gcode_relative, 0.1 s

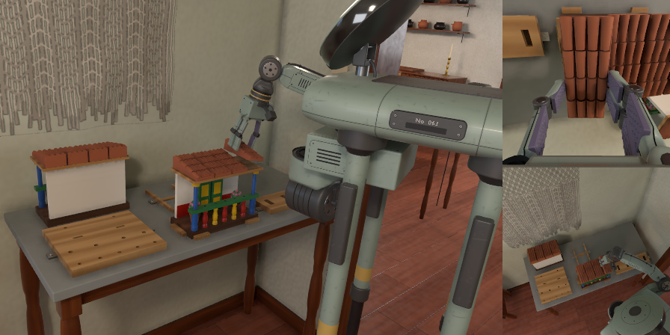R 542 -177 219, 25 9 -96, 34 92 17, 55. Base. Camera -108 941 590, 45 -83 -33, -86 -50 7

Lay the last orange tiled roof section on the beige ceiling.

G91 G1 X-0.1 Y-0.1 Z-4.4 A0.0 B0.0 C0.0 S45.8
